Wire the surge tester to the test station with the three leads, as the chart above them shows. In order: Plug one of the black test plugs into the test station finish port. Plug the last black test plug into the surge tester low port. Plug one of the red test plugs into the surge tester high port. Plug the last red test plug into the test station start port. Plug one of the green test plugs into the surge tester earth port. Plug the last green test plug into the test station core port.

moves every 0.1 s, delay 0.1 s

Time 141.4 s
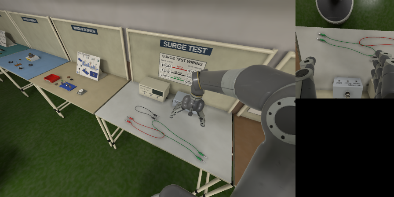C544 R561646359500600500412500547152t500408676i530590678m500590678r470590678e557532271 E528544

hold
E492501
E471503
E440505
E408508
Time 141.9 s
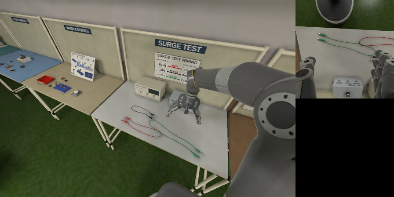C544 R547646365500600500407500537152t500408676i530590678m500590678r470590678e552532277 E522544

E381510
E362512
E353513
E354513
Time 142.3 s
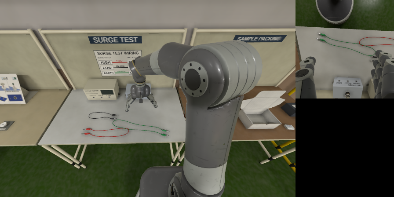C547 R466645370500600500402500482152t500408676i530590678m500590678r470590678e519531299 E489547

E366511
E389509
E420507
E454504
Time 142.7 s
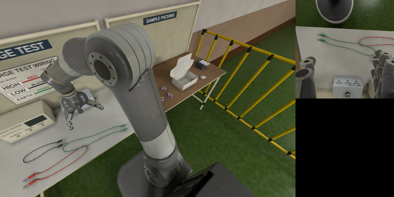C550 R401644335500600500424500435152t500408676i530590678m500590678r470590678e482530300 E459550

hold
hold
hold
hold
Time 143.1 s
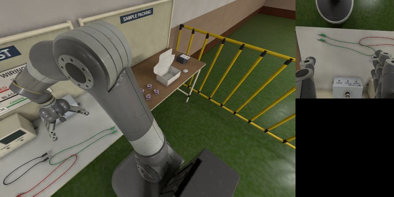C550 R394644328500600500429500430152t500408676i530590678m500590678r470590678e477530298 E455550

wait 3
B500500504
B500500511
B500500520
B500500527
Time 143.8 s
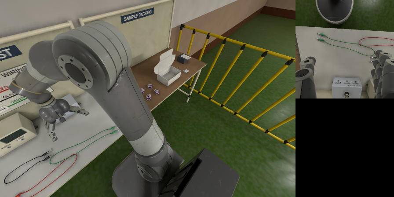C550 R394644328500600500429500430152t500408676i530590678m500590678r470590678e477530298 E455550

R500500499 B500500533
B500500540
R500500499 B500500547
B500500553
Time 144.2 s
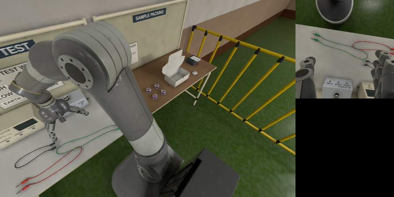C550 R394644327500600500429500430152t500408676i530590678m500590678r470590678e476530297 E455550

B500500557
B500500563
B500500567
B500500571
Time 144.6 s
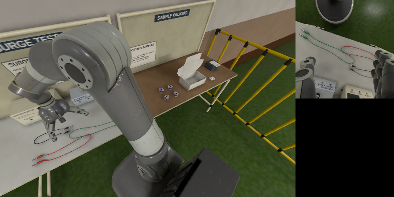C550 R394644327500600500429500430152t500408676i530590678m500590678r470590678e476530297 E455550

R499500499 B500500575
B500500578
B500500579
B500500580
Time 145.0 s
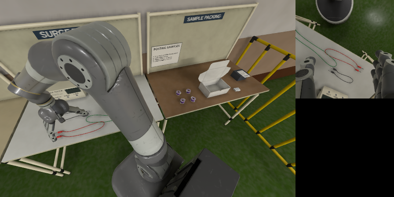C550 R393644327500600500429500430152t500408676i530590678m500590678r470590678e476530297 E455550

B500500582
B500500581
B500500581
B500500580
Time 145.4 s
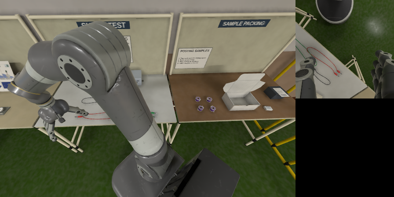C550 R393644327500600500429500430152t500408676i530590678m500590678r470590678e476530297 E455550

B500500578
B500500574
B500500571
B500500567
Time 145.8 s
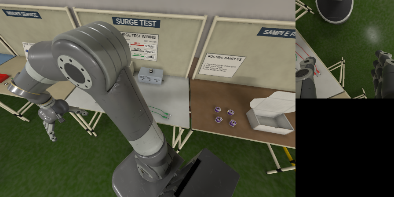C550 R393644327500600500429500430152t500408676i530590678m500590678r470590678e476530297 E455550

B500500563
R501499501 B500500558
B500500552
B500500546
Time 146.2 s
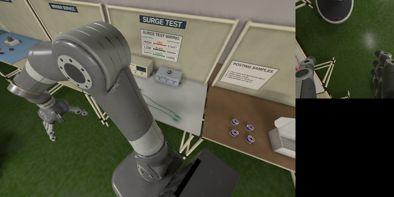C550 R394644327500600500429500430152t500408676i530590678m500590678r470590678e476530298 E455550

B500500539
B500500532
B500500525
R501500501 B500500519
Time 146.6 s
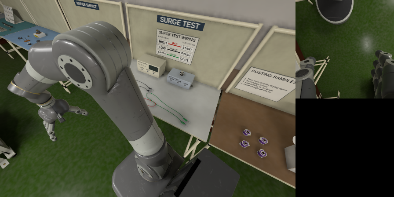C550 R394644327500600500429500430152t500408676i530590678m500590678r470590678e477530298 E455550

B500500511
B501500503
R500500501 B507500492
B518500478
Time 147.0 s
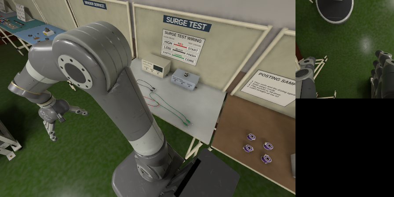C550 R394644328500600500429500430152t500408676i530590678m500590678r470590678e476530299 E455550

R499501503 B531499464
B541498452
B549498444
R501500502 B556497437
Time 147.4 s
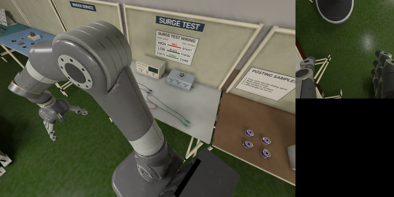C550 R394644328500600500429500430152t500408676i530590678m500590678r470590678e476530301 E455550

B561496430
B563496428
B562496431
B558496434
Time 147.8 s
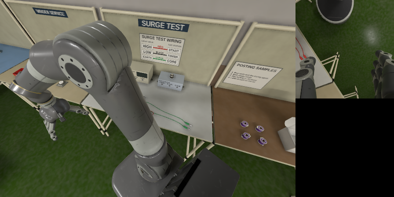C550 R394644328500600500429500430152t500408676i530590678m500590678r470590678e476530302 E455550

B553497440
B545498450
B536498460
R501499497 B524499472
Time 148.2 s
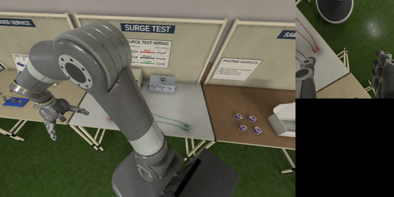C550 R394644328500600499429500430152t500408676i530590678m500590678r470590678e477530300 E455550

B512499487
R501499496
hold
hold
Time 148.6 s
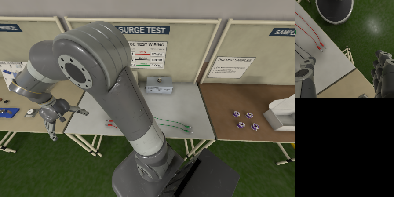C550 R394644327500600500429500430152t500408676i530590678m500590678r470590678e477530298 E455550

hold
Ri500501500r500501500 B500500500
Ri500507497r500507497
Ri500517491r500517491
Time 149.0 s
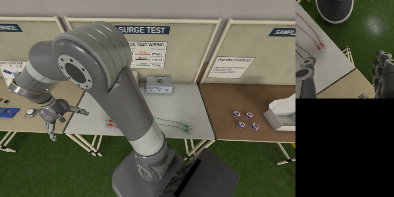C550 R394644327500600500429500430152t500408676i530591678m500590678r470591678e477530298 E455550

R500500500i500522487r500522487
Ri500517490r500517490
Ri500515489r500515489
Ri500511491r500511491
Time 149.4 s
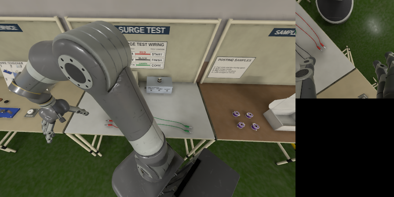C550 R394644327500600500429500430152t500407676i530613666m500590678r470613666e477530298 E455550

Ri500509493r500509493
Ri500504497r500504497
R501500501500501500500t500505500i500503498m500495500r500503498
R505503505500505500500t500512500m500488500
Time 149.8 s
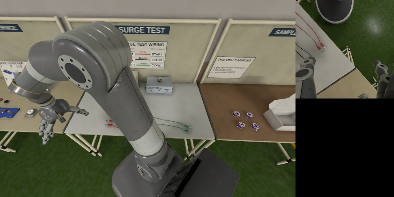C550 R394644327500600500429500430152t500408676i530624658m500590678r470624658e477530298 E455550

R511508511500511501500t500511500m500489500
R520516521501520501500t500510499m500490499
R529522530501527501500t500508499m500489499
R534526535501531501500t500507500m500489500
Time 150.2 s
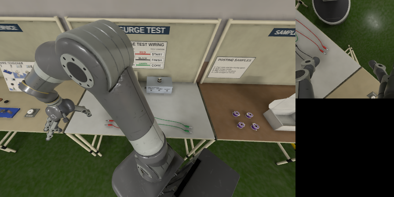C550 R401649334499600501414500448130t500421676i530625657m500575678r470625657e479530299 E455550

R536528538502532501500t500506500m500488500
R537529539503533501500t500507500m500487500
R537528538502533501500t500507500m500488500
R537528538502532500500t500508499m500488500
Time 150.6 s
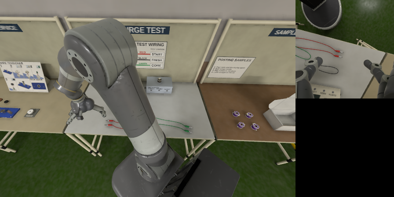C550 R417662351499600504400499497107t500429676i530625657m500559678r470625657e479531304 E455550

R538530538503532499500t500509499m500488498
R537532538503532499500t500509499m500488493
R535532538502532500500t500509500m500488488
R534533537502532500500t500510500m500487485
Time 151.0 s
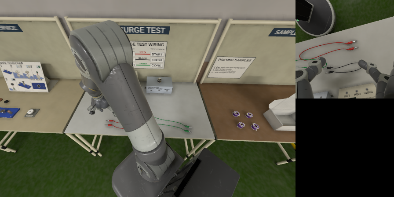C550 R433676368502600506411499546081t500439675i530625657m500543673r470625657e474535314 E455550

R534534535503532499500t500510500m500489489
R534535533503532498500t500510498m500490494
R533536533502532498500t500512491m500491499
R532537533502532498500t500512487m500495500
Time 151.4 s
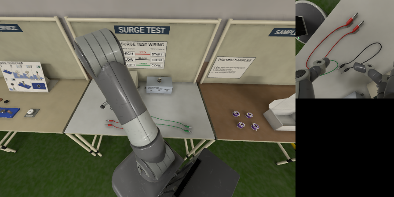C550 R449691384507600506445499584055t500451674i530625657m500529660r470625657e467545327 E455550

R529538532502532498500t500512485m500496500
R523535526502531499500t500511490
R517530519502528499500t500508495
R510522513501520499500t500506499
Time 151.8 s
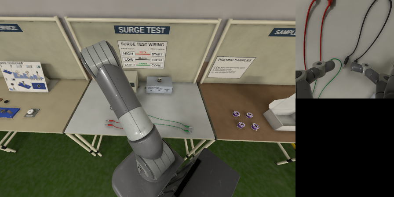C550 R461708396513599503492498600034t500467658i530625657m500524660r470625657e460559339 E455550

R504514507501512499500t500505500
R501506502501506500500
Rt500505499i500498502m500496498r500498502
Rt500503500i500499500m500500501r500499500
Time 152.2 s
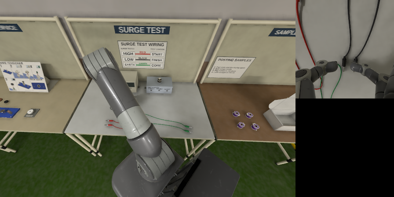C550 R463713399514599501509497600028t500472657i530625657m500523660r470625657e459563342 E455550

Rt500502499i500498502m500495498r500498501
R500501500t500500501i500501499m500502501r500501499
R502507501500499499500i500504496r500505496
R503515501500498499500i500503497r500505496
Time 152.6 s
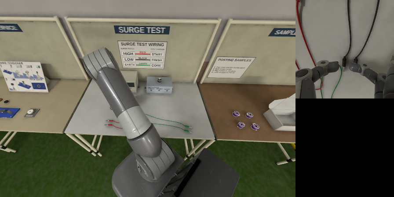C550 R463713399514599502508497600024t500474658i530622659m500521659r470621661e458564342 E455550

R503522502i500503497
R502523501
R501518500r500501499
R501510500
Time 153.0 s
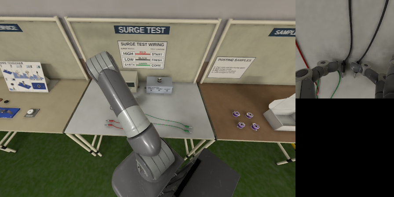C550 R464723399515599501507498600026t500474658i530622659m500523660r470623658e457570346 E455550

R504504500
R507502500
R509502499
R508503499500499500500
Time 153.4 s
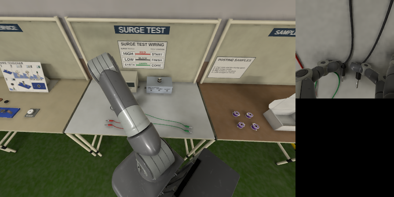C550 R466724399515599502507497600026t500474658i530622659m500523660r470623658e458571348 E455550

R505503499
R503502499500500500500
hold
hold
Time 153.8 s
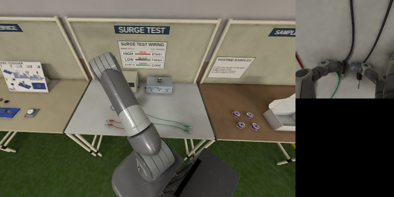C550 R467724399514599502506497600025t500475657i530622659m500523660r470623658e459570348 E455550

R497502500t500500501i500502498m500499500
R494503500t500504501m500495500
hold
R497502499i500503497m500496501
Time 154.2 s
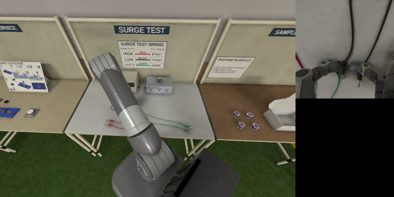C550 R466724400514599502506497600020t500477657i530622660m500520660r470623658e458571348 E455550

Rt500503501m500496501
Rm500495501
Rt500503500m500495500
Rt500503500m500495500
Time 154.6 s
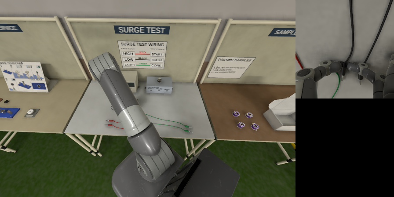C550 R466724399514599502506497600011t500480657i530621660m500515660r470623658e458571348 E455550

Rt500499501m500499500
Rt500502499i500502498m500494497r500499500
Rt500506496i500498502m500487492r500496503
Rt500510494i500494505m500483489r500493506
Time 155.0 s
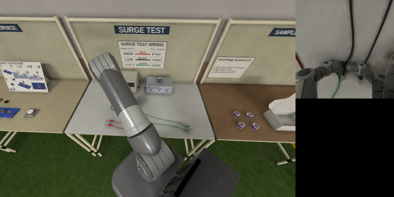C550 R466724399514599502506497600008t500481657i530621660m500512659r470621661e458571348 E455550

Ri500491507m500485491r500494505
Rt500511495i500490508m500484491r500495504
R500501499r500495503
R500496499i500491507m500483491r500496503
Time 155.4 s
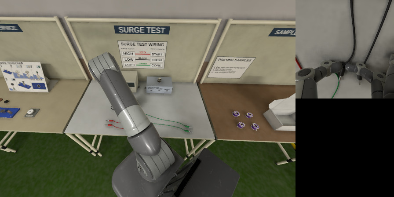C550 R466724400514599503506496600005t500483656i530619662m500511659r470612668e458571348 E455550

R501489499t500511495i500490507m500482490
R504479502498497500500
R509471508499492500500t500509496i500496503m500486493r500500499
R519474516499482499500t500507497i500494503m500488494
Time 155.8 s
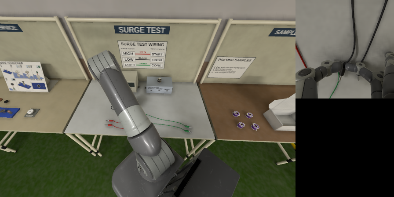C550 R467718401514599503503497600004t500483657i530608670m500511660r470608670e462564345 E455550

R528482523499472499500t500509496i500495503m500486493
R533489526499466500500t500510495m500485491
R537493526499463500500t500512494i500496502m500483490
R538497524499462499500t500513493i500497501m500481488
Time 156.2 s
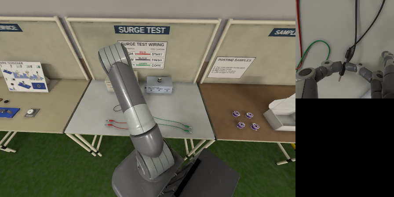C550 R480710411512599508459498591004t500483658i530604673m500510660r470602674e478560350 E455550

R538500523500462499500
R537501523500462499500i500497501m500480488
R535501524500461500500i500495502
R532504527500462500500
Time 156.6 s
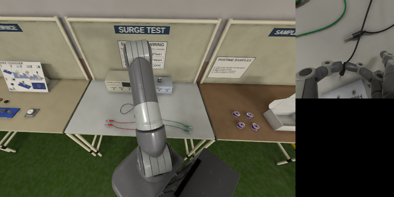C550 R496710422507599513414500551004t500484658i530599674m500511660r470601674e499561356 E455550

R529508529501466500500
R521510528501474500500
R512510525501483500500
R505508518501492500500
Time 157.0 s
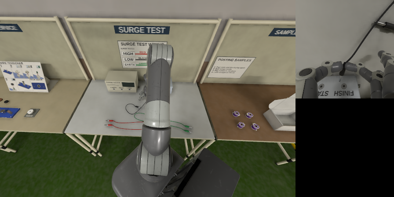C550 R507714434501599515400500507004t500483658i530596676m500510660r470601674e515570362 E455550

R502504511
R501502504500500500500t500511493i500498501m500482489
R500500501t500508496i500497501m500487493r500506496
R500500500501500500500t500506497i500498501m500490495
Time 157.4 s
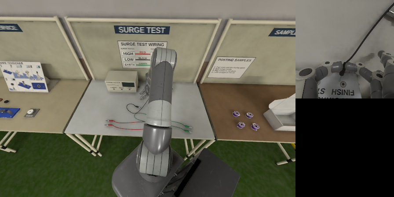C550 R508716438500599515400500503004t500483658i530595676m500510660r470601674e517572364 E455550

hold
hold
R499499500499495500500i500501500
R499499501498489500500
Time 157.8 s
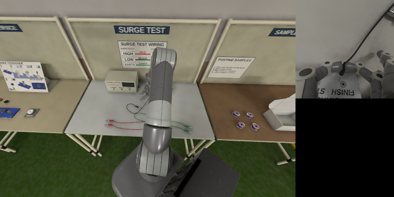C550 R508716438500599516400500501004t500483658i530594677m500510661r470602674e518572363 E455550

R499499501497488500500t500507496m500489494
R499499501497489500500t500509495m500487492
R499500501499493500500t500510495m500485491
R499500500t500511494m500483490
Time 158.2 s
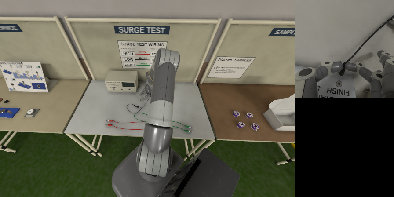C550 R508715439498599512401500484004t500483658i530595677m500510661r470602674e521574364 E455550

Rt500510495i500499500m500484491
Rt500507496m500489494
hold
R501500502
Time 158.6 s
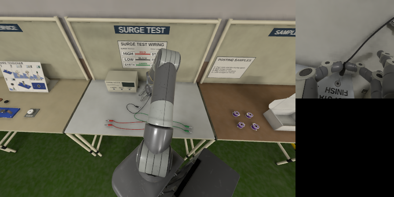C550 R508715439498599512401500484004t500483659i530594677m500511661r470602674e521574364 E455550

R501500504
R500500505
R500499506
R500499505
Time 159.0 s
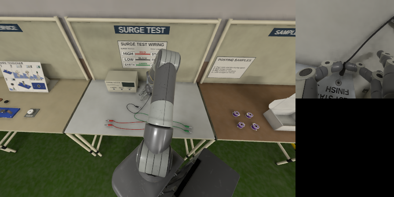C550 R508715440498599512401500484004t500483659i530594677m500511661r470602674e521575364 E455550

R500500505
R500500505
R500499505
R500498505
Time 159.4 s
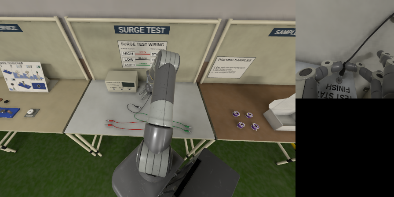C550 R508715443498599512401500484004t500483659i530594677m500511661r470602674e521577365 E455550

R500498505
R500498506
R500498507500500500500t500508496i500501500m500487493
Rt500509495m500485491
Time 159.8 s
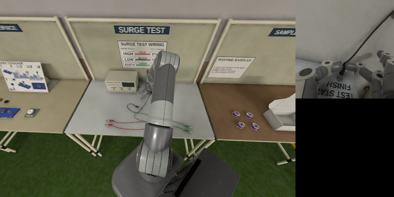C550 R508714445498599512401500484004t500483659i530594677m500511661r470602674e521578366 E455550

Rt500511494m500484490
Rt500512493m500482489
Rt500513492m500480487
hold
R501500501t500509494i500508496m500486490
Rt500501497i500520488m500499496r500512492
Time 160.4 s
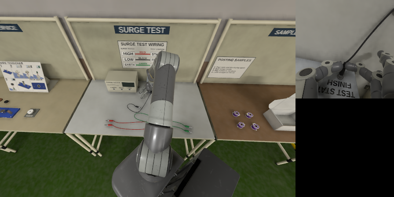C550 R508714446498599511401500484004t500483659i530595676m500511661r470602674e521578366 E455550

R501501501t500495500i500521487m500508499r500518487
Rt500494500i500516489m500510499r500517487
R500501499501501500500t500494501i500513490m500509501
R500501496502502500500t500497500i500509493m500504500r500507495
